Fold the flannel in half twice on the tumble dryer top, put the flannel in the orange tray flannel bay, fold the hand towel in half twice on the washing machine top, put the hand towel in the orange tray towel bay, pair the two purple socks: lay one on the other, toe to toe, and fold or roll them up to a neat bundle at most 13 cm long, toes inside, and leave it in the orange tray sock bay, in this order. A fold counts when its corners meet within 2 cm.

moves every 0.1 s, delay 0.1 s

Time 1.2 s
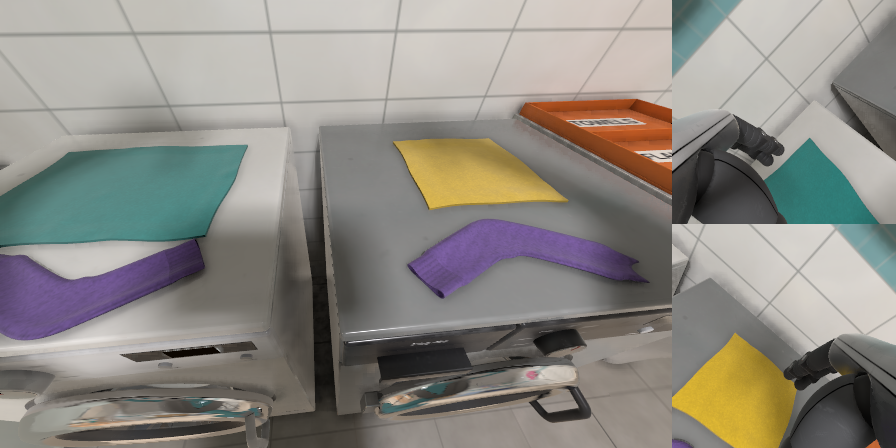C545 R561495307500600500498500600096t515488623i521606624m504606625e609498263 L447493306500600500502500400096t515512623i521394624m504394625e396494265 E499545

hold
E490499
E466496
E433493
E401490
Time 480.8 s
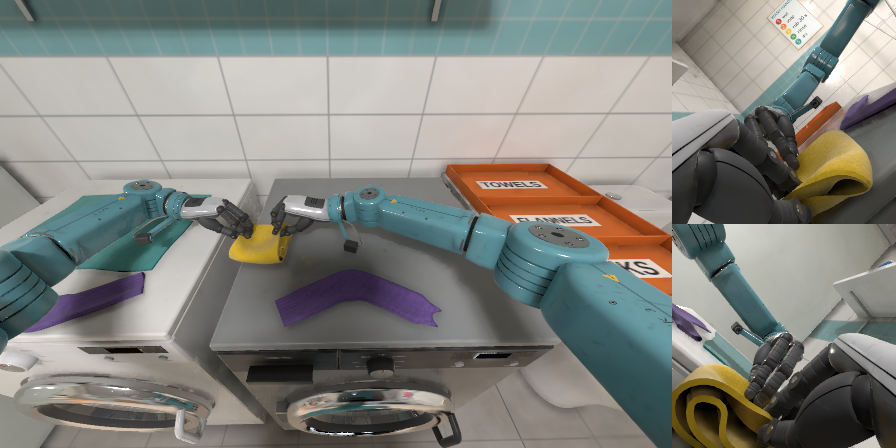C540 R465587350437577508423437510000t516536625i522549625m505548625e566554300 L445590349565576497424565504005t515467625i522448626m507447627e396558286 E500540

R500500504498500484500
R500500503498500484500
R500501502498500484500e481474501
R499501502498500483500
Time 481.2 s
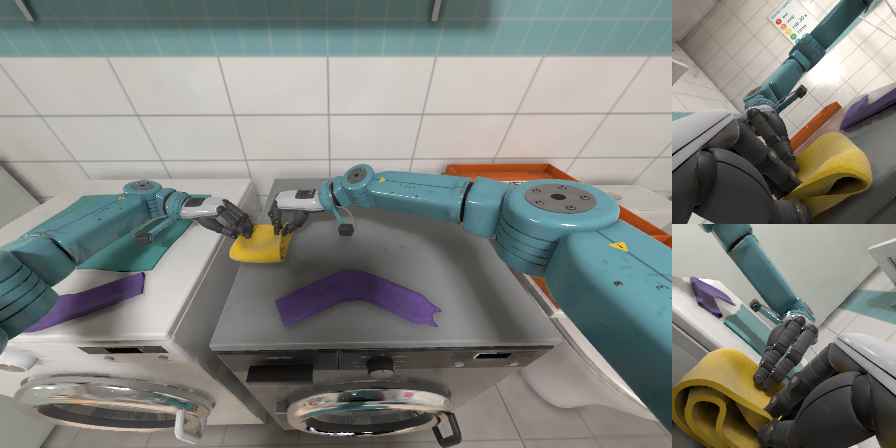C540 R466588351457590505411457511000t516536625i522549625m505548625e559542301 L445590349565576497424565504005t515467625i522448626m507447627e396558286 E500540

R499502502498500483500
R499502503498500485500
R500501503499500487500e479491498
R501501502499500489500
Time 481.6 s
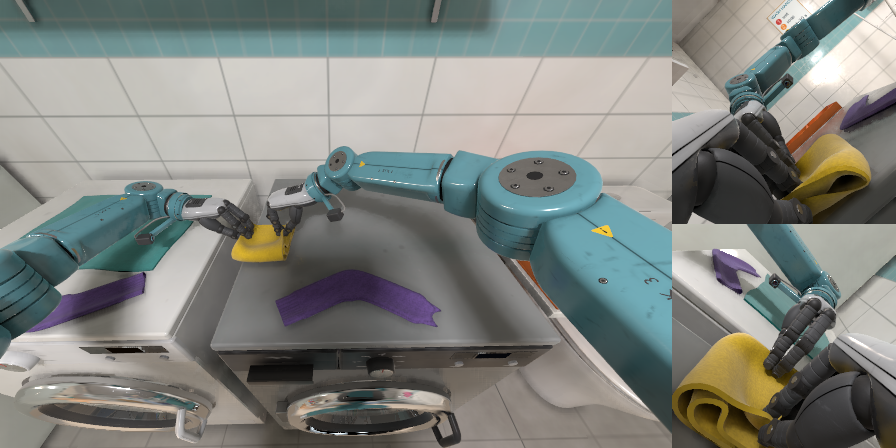C540 R466589352477597502403477512000t516537625i522549625m505548625e549535300 L445590349565576497424565504005t516467625i522448626m507447627e396558286 E500540

R500501501499500491500
R500501501500500494500e491500498
hold
hold
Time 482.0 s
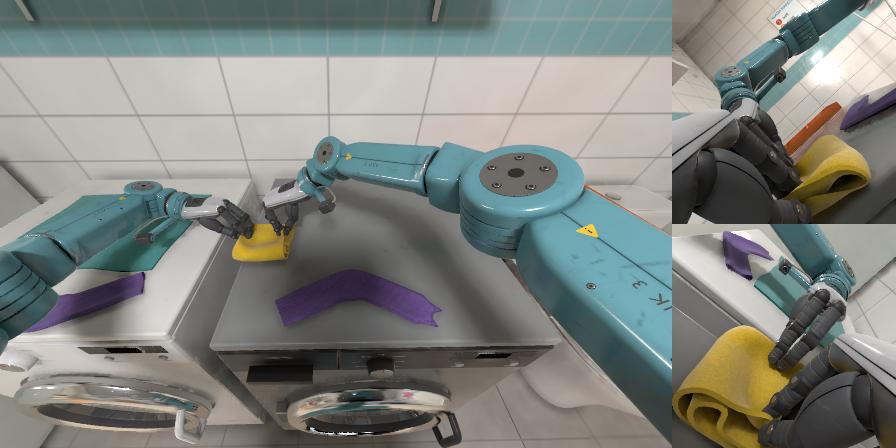C540 R466589352486599502402486513000t516537625i522550625m505548625e545534299 L445590349565576497424565504005t516467625i522448626m507447627e396558286 E500540

hold
hold
R500501501500500498500
R498502501500500496500
R497502501500499495500
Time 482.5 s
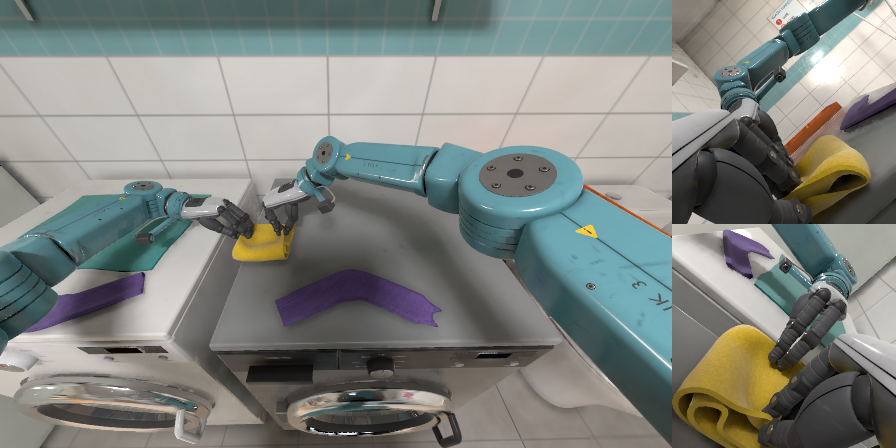C540 R466589352488599502402488513000t516537625i522549625m505548625e542534299 L445590349565576498424565504005t516467625i522448626m507447627e396558286 E500540

R497502501499499495500
Re490507498
hold
hold
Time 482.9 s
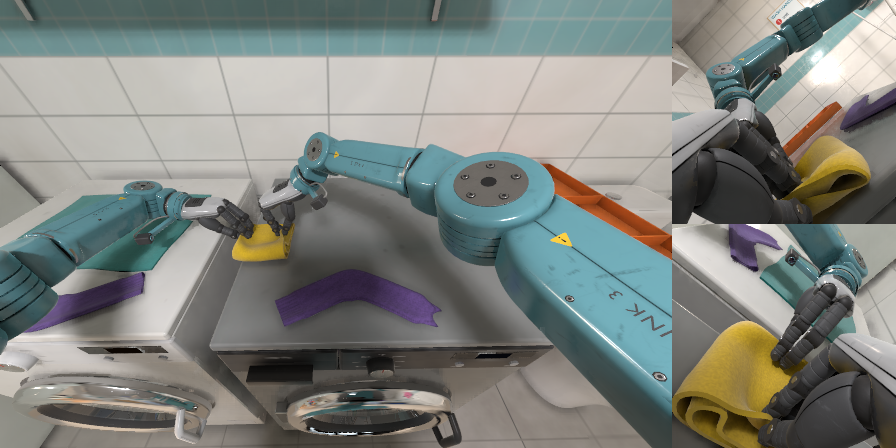C540 R465590352493600501401493512000t516537625i522549625m505548625e538536298 L445590349565576498424565504005t516467625i522448626m507447627e396558286 E500540

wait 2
R500501500
R500502500
R500504500
R500504500
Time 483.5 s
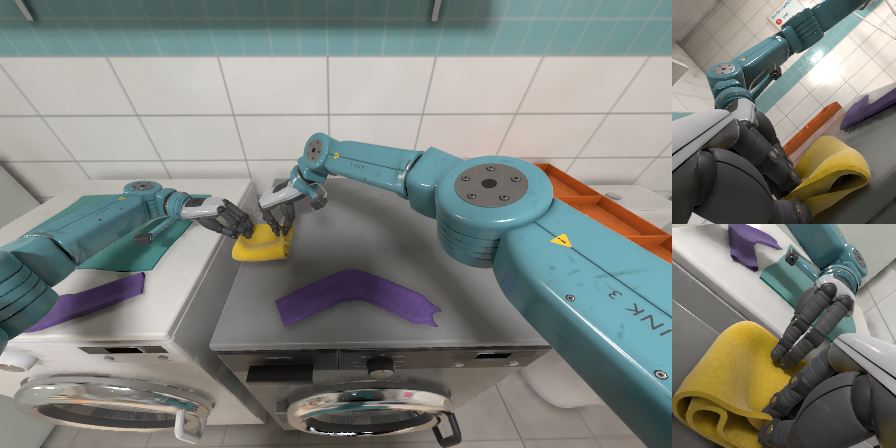C540 R465590352493600501401493512000t516537625i522549625m505548625e538536298 L445590349565576498424565504005t516467625i522448626m507447627e396558286 E500540

R500504500e501506500
R500500500e500500500 L500500500
hold
hold
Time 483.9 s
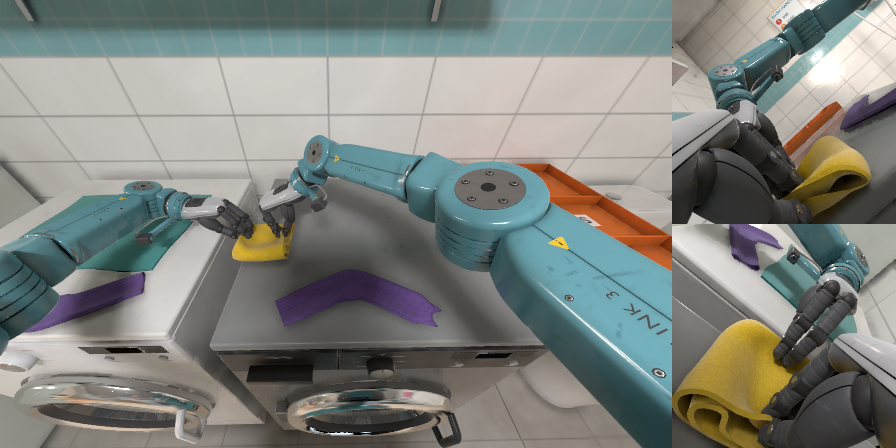C540 R465590352493600501401493512000t516537625i522549625m505548624e538537298 L445590349565576498424565504005t516467625i522448626m507447627e396558286 E500540

hold
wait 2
Rt500518493i496478489
Rt495484500
Rt494481501
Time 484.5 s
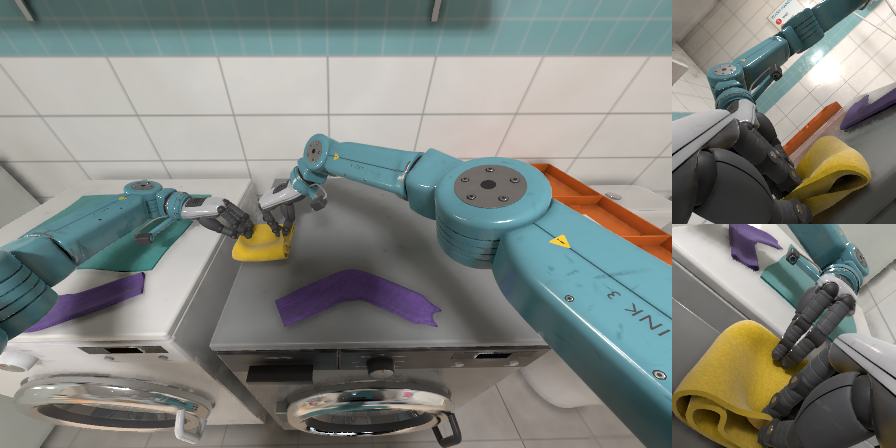C540 R465590352493600501401493512000t515532625i521547624m505546624e538536298 L445590349565576498424565504005t516467625i522448626m507447627e396558286 E500540

Rt495481500
Rt496485498
hold
hold
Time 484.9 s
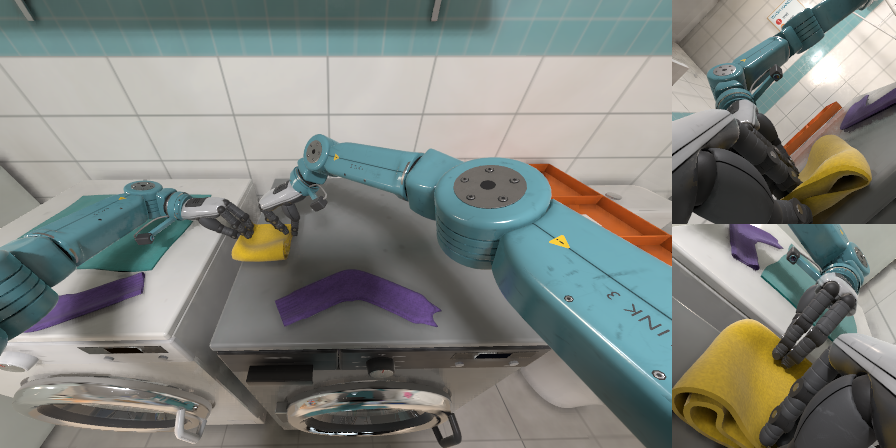C540 R465591352493600501401493512009t509510625i519530616m505539619e538537298 L445590349565576498424565504005t516467625i522448626m507447627e396558286 E500540

hold
hold
R500501500 L499500500t504462483
R500503500t500501500 L497499500t502475490i498513494m497505495
L494498501t500501498i500487501m497484500
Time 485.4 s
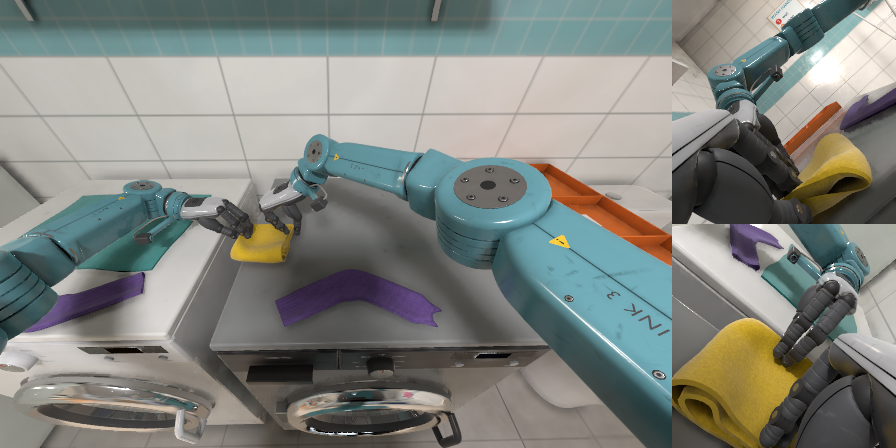C540 R465591352493600501401493512011t508508624i518529616m505539619e538537298 L444590349565576497424565504005t515467625i522447626m507447627e396558286 E500540

L492497501t500520499i500473499m497470500
Re500505500 L491496500t500525499i500472498m499474499
R500501501 L490496500t500523499i499477497m499482498
L491497501t500510500i500490499m500494499
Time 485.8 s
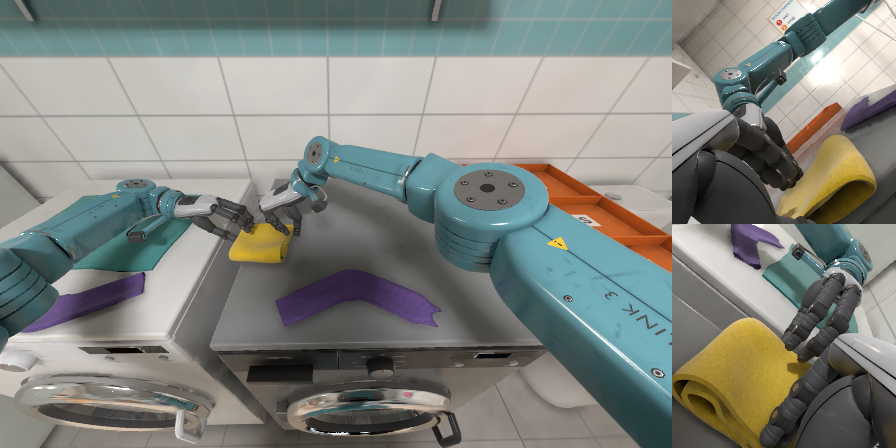C540 R465592353493600501401493512010t508509624i518529616m505538619e538539298 L440588349565576498424565504054t515488624i521419625m504419625e396557286 E500540

L491498501t500502500i500498500
L493498500i500501501
L495499500
Lt500499500
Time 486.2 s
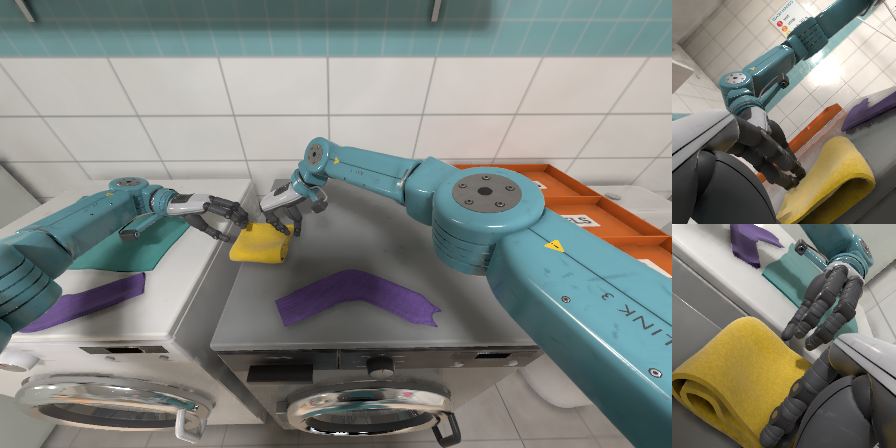C540 R465592353493600501401493512010t508509624i518529615m505538619e538539298 L437588349565576498424565504058t515490624i521417625m504417626e397557287 E500540

hold
hold
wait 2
R501495500501500502500e510500503
R503488500501500505500
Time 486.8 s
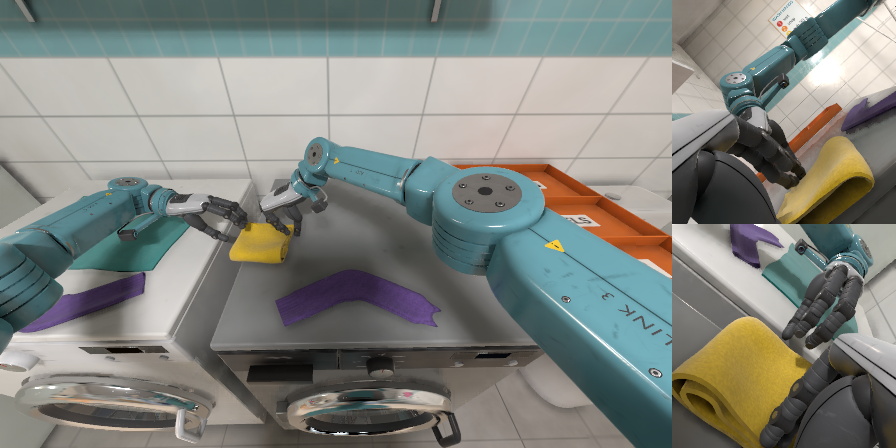C540 R465591353492600501401492512010t508509624i518529615m505538619e539539299 L437588349565576497424565504058t515489624i521417625m504417626e397557287 E500540

R507484500501501510500
R510484499502502514500e543502507
R516486499503502516500
R521489499503502518500
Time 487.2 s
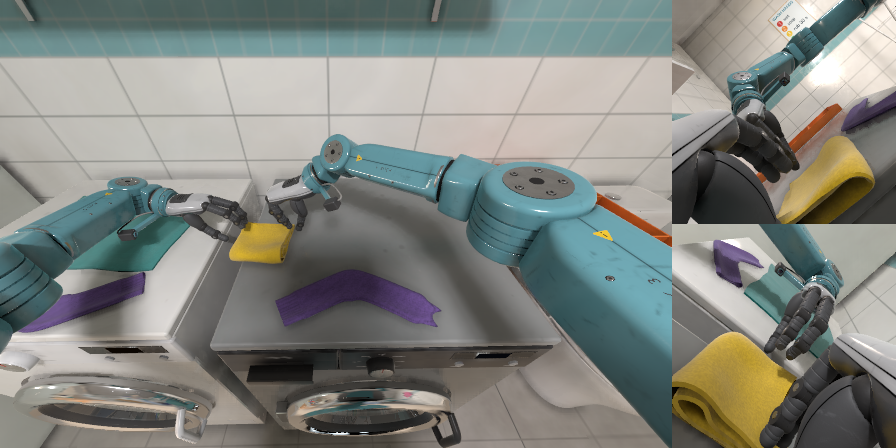C540 R469585353475597505404474514010t508509624i518529615m505538619e556539301 L437588349565576498424565504058t515489624i521417625m504417626e397557287 E500540

R527490498502502518500
R531490498502502518500
R532491498503502517500
R531493499502502516500
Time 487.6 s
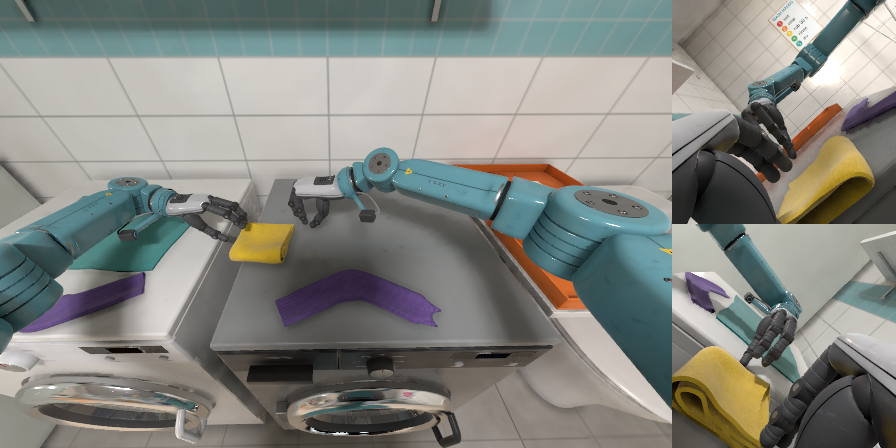C540 R480580352451587510415450515009t508509624i518529615m505538619e577548299 L437588349565576497424565504058t515489624i521417625m504417626e397557287 E500540

R525494499501501512500
R517496499501500508500
R508498499501500504500
R502500500500500502500
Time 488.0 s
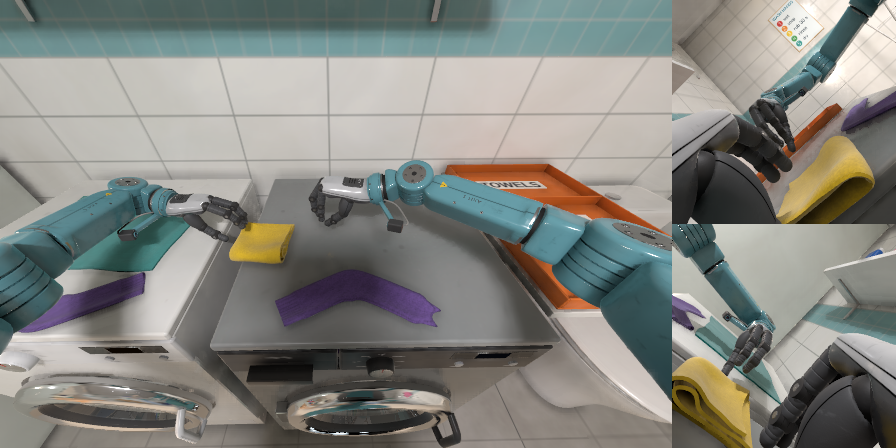C540 R487578352440579513422439515009t508509624i518529615m505538619e586555295 L437588349565576497424565504058t515489624i521417625m504417626e397557287 E500540

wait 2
R500500500
hold
L500499500
L500496500500501502500
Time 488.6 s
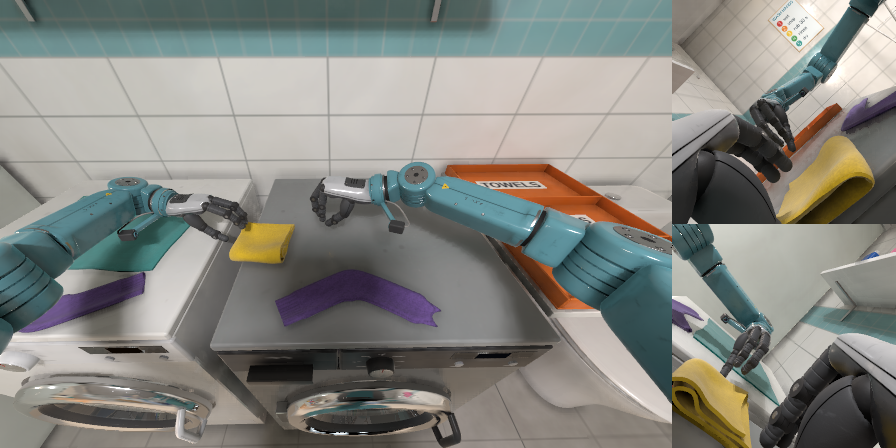C540 R487578352440579512423438515009t508509624i518529615m505538619e586555295 L437588349565576497424565504058t515489624i521417625m504417626e397557287 E500540

L501491500501502505500
L502486500501504508500
L504482501501505511500
L507481502501506513500
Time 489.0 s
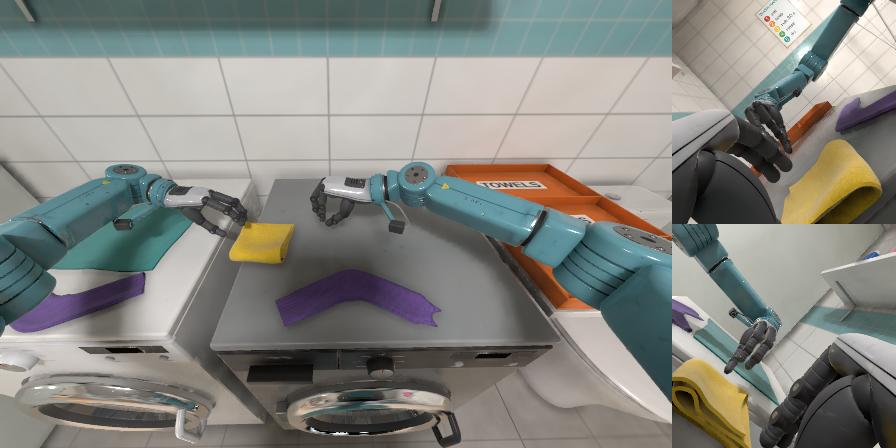C540 R488578352440579512423438515009t508509624i518529615m505538619e586555295 L438583349556583495418556508058t515489624i521417625m504417626e397551288 E500540

L509484501502507515500
L511489500502508515500
L512494500502509515500
L517499501503510514500
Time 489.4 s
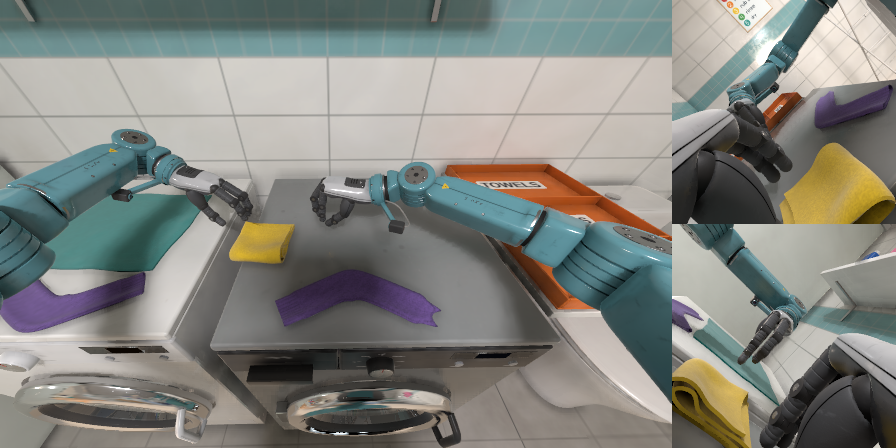C540 R488578352440579512423438515009t508509624i518529615m505538619e586555295 L441578350536593493409537520058t515489624i521417625m504417626e402543292 E500540

L522503501504512513500
L525506501505512512500
L526507501505512512500
L524507501505512512500
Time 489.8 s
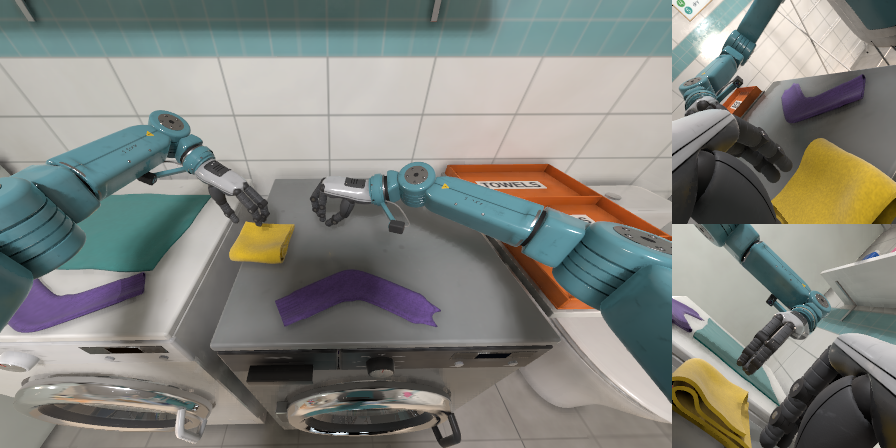C540 R488578352440579512423439515009t508509624i518529615m505538619e586555295 L451580350517598494409518538058t515489624i521417625m504417626e412539296 E500540

L520509500504512512500
L514512500504509509500
L509514499503506506500
L504513499502503504500
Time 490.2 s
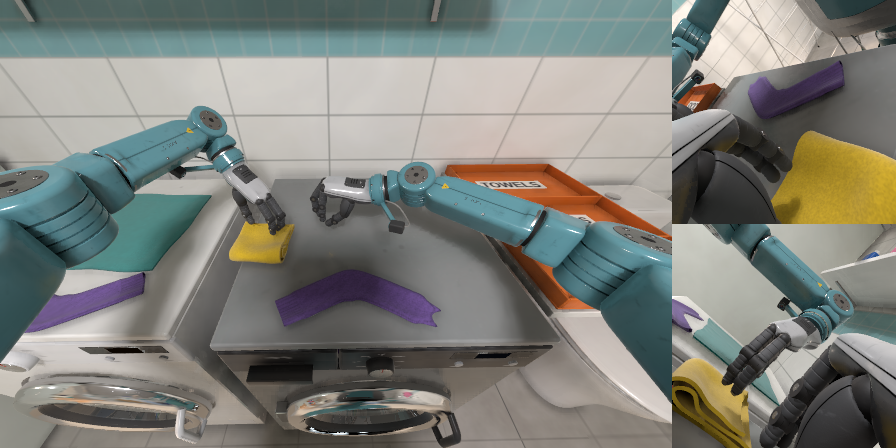C540 R487578352440579512423438515009t508509624i518528615m505538619e586555295 L456585350503600499414503550058t515489624i521417625m504417626e420539299 E500540

L502510500501502503500
L501505500
hold
hold
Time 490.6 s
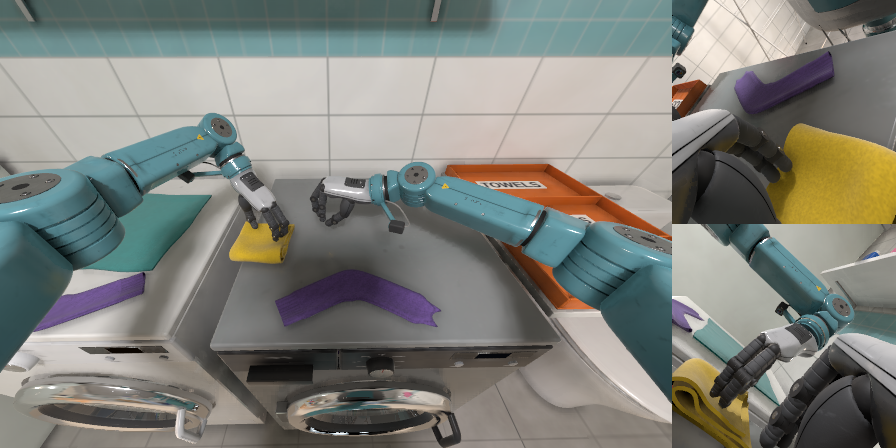C540 R487578352440579512423438515009t508509624i518528615m505538619e586555295 L457588350500600499415500552058t515489624i521417625m504417626e420539299 E500540

L500500500
L500501500
L500503500
L500503500
L500503501
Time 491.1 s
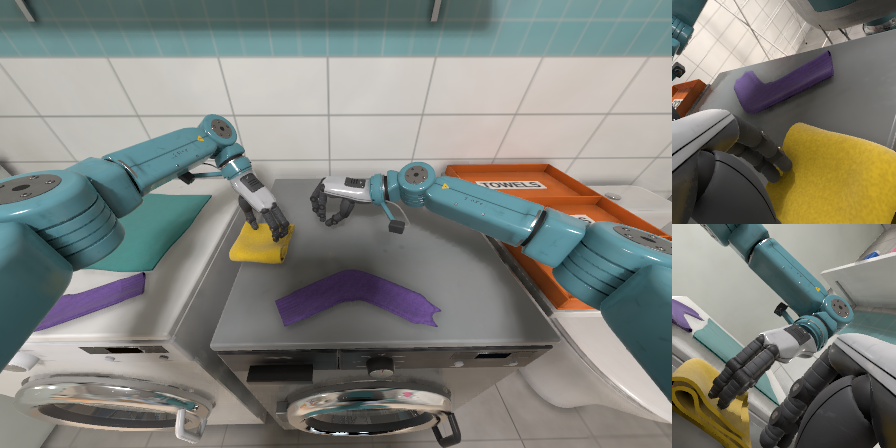C540 R488578352440579512423438515009t508509624i518528615m505538619e586555295 L457589350500600499415500552058t515489624i521417625m504417626e420540299 E500540

L500504501
L500504500
L500504500
L500504500
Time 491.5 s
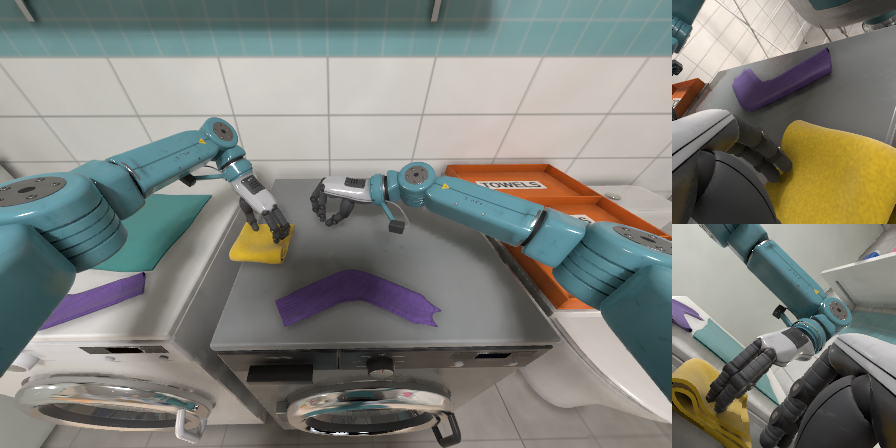C540 R488578352440579512423438515009t508509624i518528615m505538619e586555295 L457590350500600499415500552058t515489624i521417625m504417626e421541299 E500540

L500504500
L500504500
L500500500
Lm500501500
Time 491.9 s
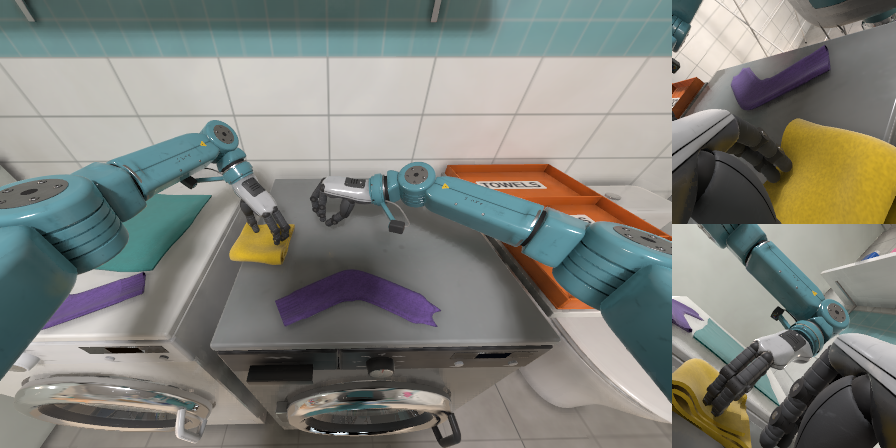C540 R488578352440579512423438515009t508509624i518528615m505538619e586555295 L457591350500600499415500552058t515490624i521417625m504417626e421541299 E500540

hold
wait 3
Lt501499501m500501499
L500501500501499500500
L501501500501497500500
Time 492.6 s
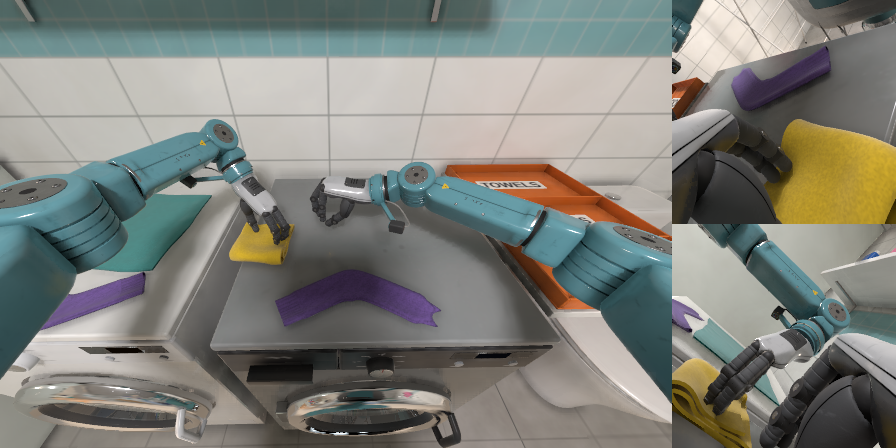C540 R487578352440579512423438515009t508509624i518528615m505538619e586555295 L457591350500600500414500552057t515490625i521417625m504417625e420541299 E500540

L501500499500494500500
L502501499500491500500i500501500
L502501498500488500500t500496500i500503500m500501501
L502501498500486500500t500492499i500506500m500503500
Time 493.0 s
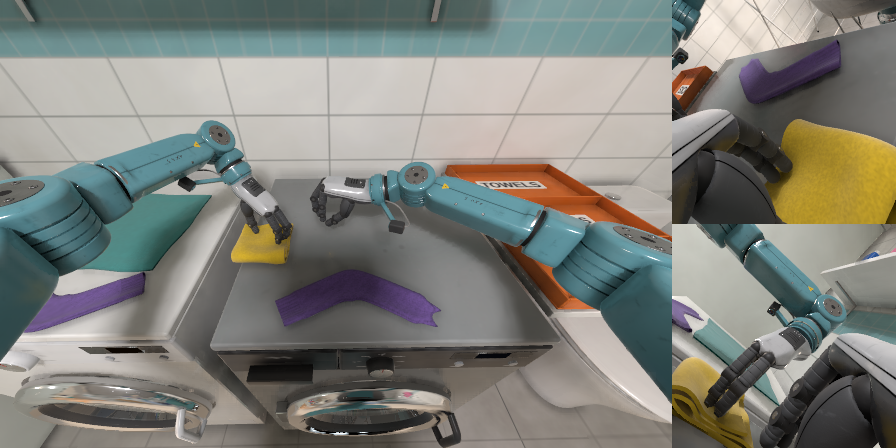C540 R487578352440579512423438515009t508509624i518528615m505538619e586555295 L458591350500600500409500541056t515489625i521418625m504418625e414541297 E500540

L501500498500485500500
L501501497500486499500t501494499i500505500m500504500
L501501497500486499500m500504500
L501501498500485499500
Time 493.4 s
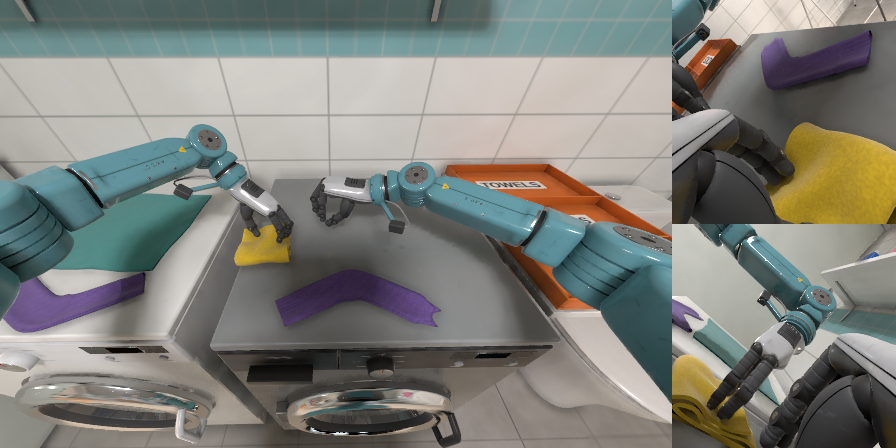C540 R488578352440579512423438515009t508509624i518528615m505538619e586555295 L458591349500600500402500520044t515482624i521424625m504422625e405540294 E500540

L501501498500485500500t500499500i500502500m500503500
L501501498500486500500
L500500497500486500500
L500501497500485499500
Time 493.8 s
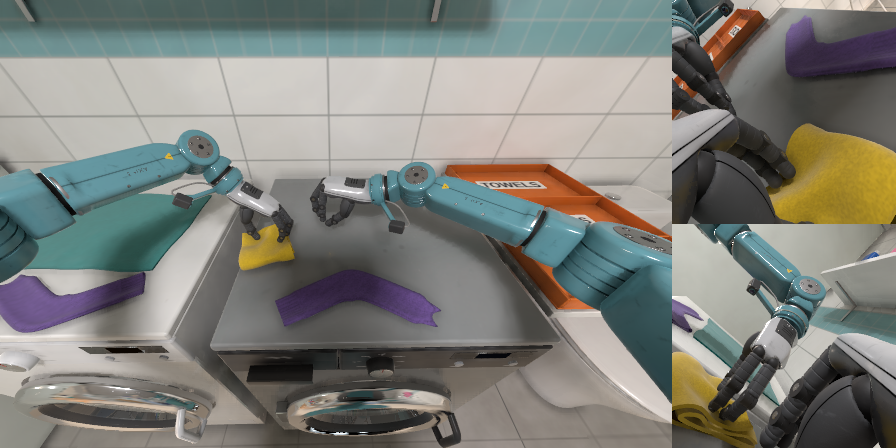C540 R487578352440579512423438515009t508509624i518528615m505538619e586555295 L459591348500600500400500499042t515482624i521426625m504424625e399539290 E500540

L499501498500485499500m500501500
L499501498500486500500
L499501498500486500500t501500500
L499501497500486500500
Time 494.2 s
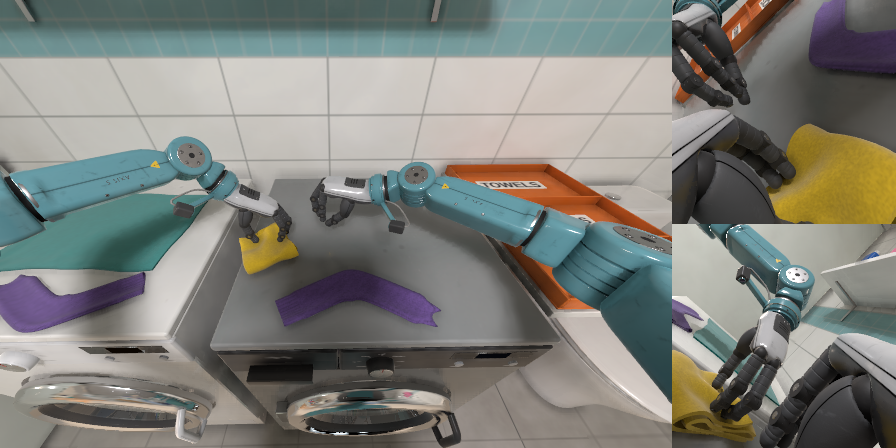C540 R487578352440579512423438515009t508509624i518528615m505538619e586555295 L458591347500600500403500477042t515482624i521426625m504424625e393537286 E500540

L499501497500486500500
L498501497500485500500
L498501497500485500500
L498501497500486500500
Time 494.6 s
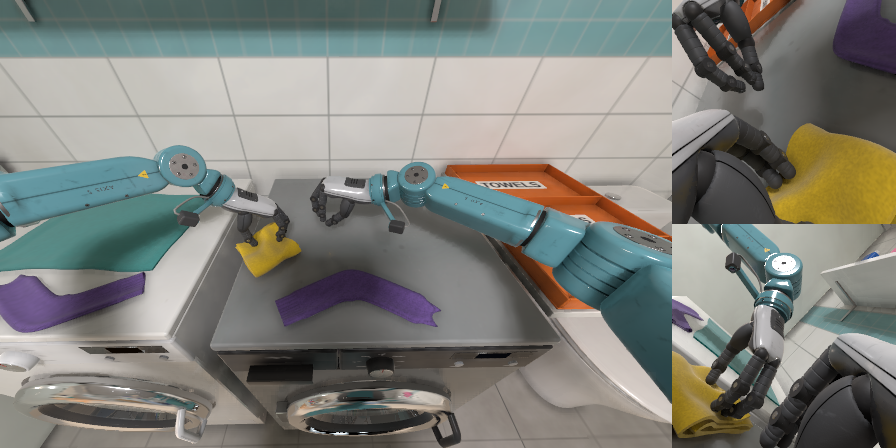C540 R488578352440579512423438515009t508509624i518528615m505538619e586555295 L458591345500600501410500457042t515482624i521426625m504424625e389534283 E500540

L497501497500486500500
L497500498500485500500
L515482501503488495500
L514490499502489496500
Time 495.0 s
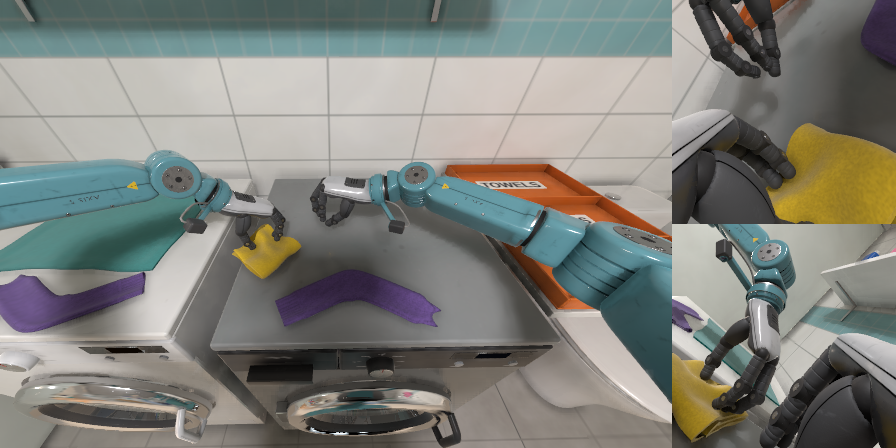C540 R488578352440579512423439515009t508509624i518528615m505538619e586555295 L460589345503600502420503440042t515482624i521426625m504425625e389526281 E500540

L489512497498486502500
L477520498497489504500t500506500i500493500m500494500
L486509500t500508500i500491500m500492500
Lt499509501i500490500m500491501
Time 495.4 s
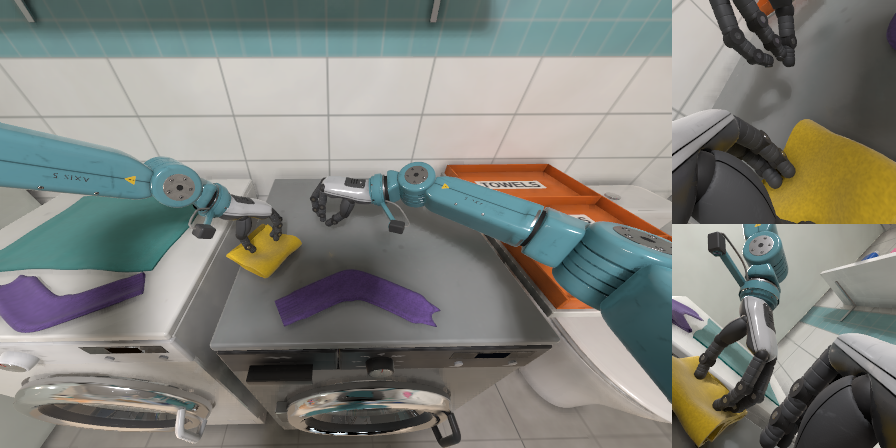C540 R488578352440579512423438515009t508509624i518528615m505538619e586555295 L456592344501600501428502430047t515484624i521422625m504421625e398507280 E500540

L499504500499500501500t500508501i500492500m500493501
L499504500t500508501m500494501
Lt500507500i500495500
Lt500507499m499496500
Lm499497500
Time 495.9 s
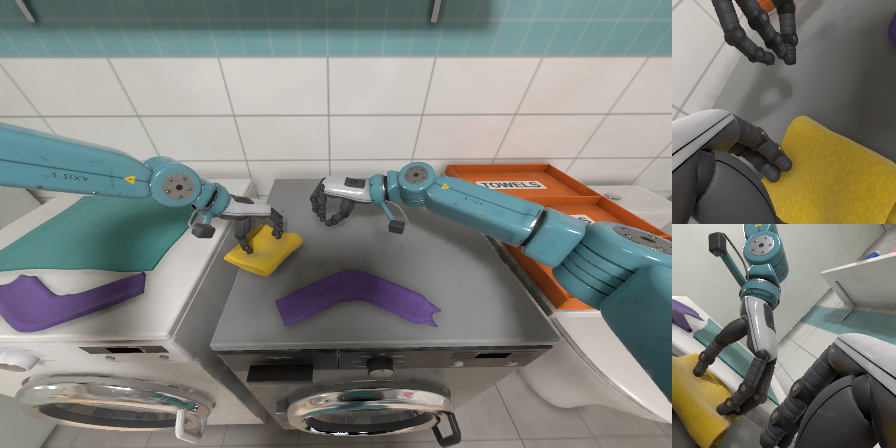C540 R487578352440579512423438515009t508509624i518528615m505538619e586555295 L456592344501600501429501430058t515488625i521416625m504416625e398507280 E500540

L500500500500500500500m499498500
L499499499500501500500t500505500
L499499498499503501500i500499500m500499501
L499497499498503501500m500500501
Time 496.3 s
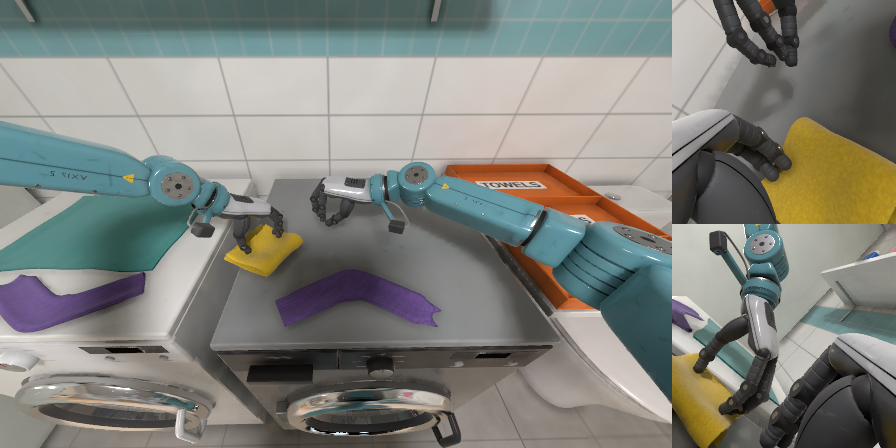C540 R487578352440579512423438515009t508509624i518528615m505538619e586555295 L456591344501600501428501431063t515492624i521414625m504414625e398507280 E500540

L500495500499503501500t500501500i501501499m500501500
Lt500499501i500502500m500502500
Lt500496500i500502500m500502499
L500500500
